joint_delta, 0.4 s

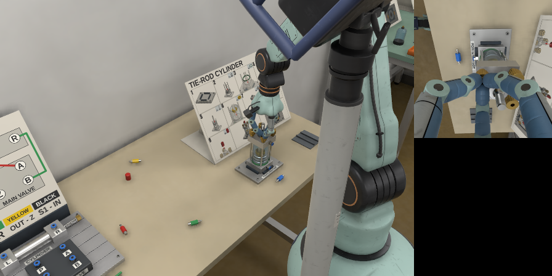R joints 13 13 123 2 39 9, 384 -85 175, 2 0 -100, 92 -38 2, 3, tips 0 -10 146, 9 4 145, -8 4 145. Torso joints 320. Base. Camera -307 653 916, 64 -47 -61, -60 -80 0

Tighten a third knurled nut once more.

R499522499501487674497t500506498i494498498m505498498 T499 B500500500
